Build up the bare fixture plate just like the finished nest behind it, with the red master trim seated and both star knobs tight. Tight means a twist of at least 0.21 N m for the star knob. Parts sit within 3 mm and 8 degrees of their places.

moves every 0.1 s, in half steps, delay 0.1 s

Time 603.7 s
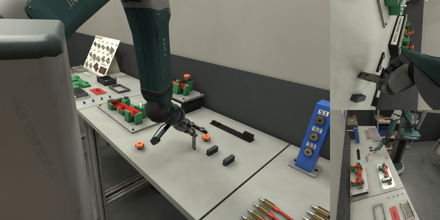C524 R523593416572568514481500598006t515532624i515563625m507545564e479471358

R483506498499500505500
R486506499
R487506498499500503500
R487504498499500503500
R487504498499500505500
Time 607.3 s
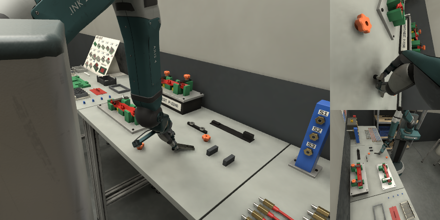C524 R509606414557582508486500599006t515532624i515563625m507545564e477475363

R500500496500496493500
hold
Rt500505499i501495499
R500500500500500500500t500502500i500498500
Rt500499500i500501500
Rt500497500i500503500
Rt500495500i500505500
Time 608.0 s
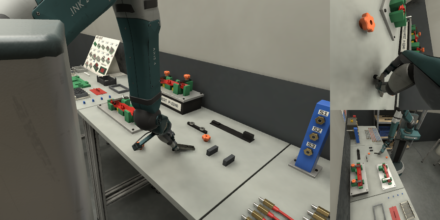C524 R509606413558581509484500599009t515530624i515564626m507545564e477475363

Rt500493500i500506500m500501503
Rt500495500i500504500m500500504
Rm500500506
Rm499500506
Rm499499505
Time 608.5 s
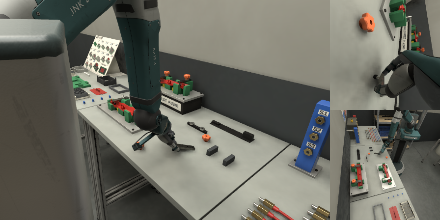C524 R509606413558581509484500599018t515524624i515570626m507544569e477475363

Rm500499504
Rm500500502
Rm500500501
R504502502
R508504502
R515506503501500497500
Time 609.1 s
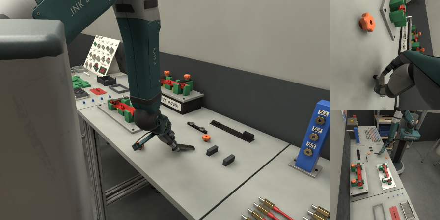C524 R510606414558581509484500599018t515524624i515570626m506544574e477476364

R521506504501500495500
R524506505501500495500
R521504504500500496500
R515502503501500497500
R511500503501500497500
